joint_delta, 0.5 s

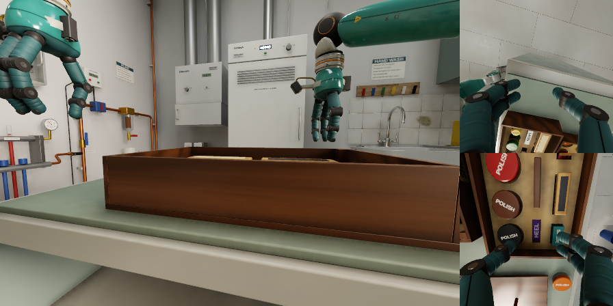R joints 113 74 -64 84 -82 103 -122, 571 -300 953, 0 0 -100, 94 -35 0, 66, tips 0 -42 146, 12 41 147, -12 41 147. L joints 120 74 -63 99 -74 106 45, 508 226 996, 0 0 -100, 98 -19 0, 51, tips 0 35 146, 12 -33 147, -12 -33 147. Torso joints 360. Base. Camera 183 -13 946, 99 -14 -9, -14 -99 0

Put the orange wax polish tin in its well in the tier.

R491547488455499495609501t500500500i500500500m500500500 L500500500500500500500501t500500500i500500500m500500500 B500500500
